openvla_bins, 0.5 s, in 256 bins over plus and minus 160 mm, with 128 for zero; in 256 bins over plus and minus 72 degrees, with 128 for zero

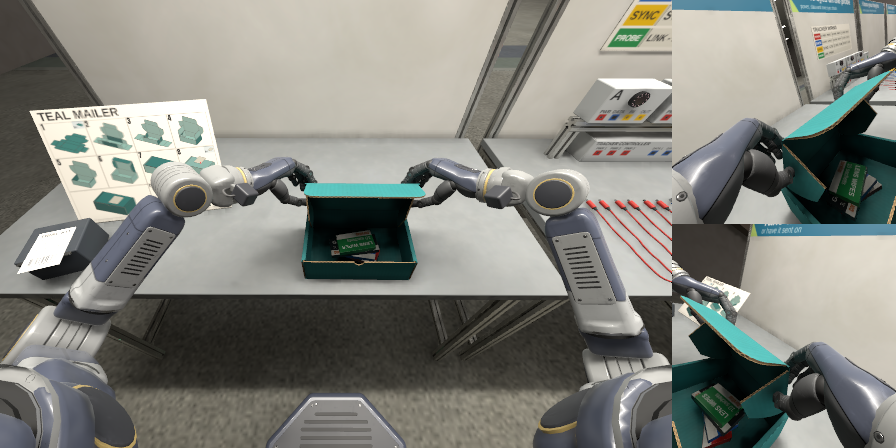R 162 -61 533, -53 41 74, -41 -89 20, 20, tips 14 31 124, 21 66 125, 4 65 125, -13 62 122, -27 63 109. L -63 -63 536, 53 42 74, -42 88 -20, 19, tips 14 -32 123, 21 -66 125, 4 -66 125, -12 -62 122, -27 -65 109. Base. Head 0 49. Camera 1400, 0 -66 -75

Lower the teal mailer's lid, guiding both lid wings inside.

128 138 129 138 124 129 59 128 125 128 128 128 128 128 129 128 128 128 128 128 128 128 128 139 129 139 132 127 63 128 130 128 128 127 128 128 128 128 128 128 128 128 128 128 128 128 128 128 128
